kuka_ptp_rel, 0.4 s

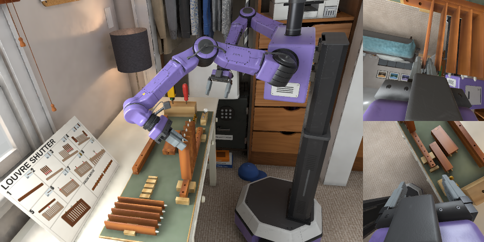R joints 114 28 61 124 -82 -29 20, 371 78 201, 7 64 -77, 99 -12 -1, 94. L joints 112 13 -49 67 54 -122 2, 350 551 216, -75 -17 -64, 22 -97 -1, 16. Torso joints 765. Base. Camera 5 1208 746, 40 -77 -50, -91 -41 -9

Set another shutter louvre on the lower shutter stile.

R: PTP_REL {A1 0.04, A2 -0.01, A3 0.00, A4 0.04, A5 -0.06, A6 0.00, A7 0.10}
L: PTP_REL {A1 7.15, A2 0.78, A3 -2.10, A4 -2.39, A5 0.52, A6 3.20, A7 -2.11}
L: GRIP(17.9)
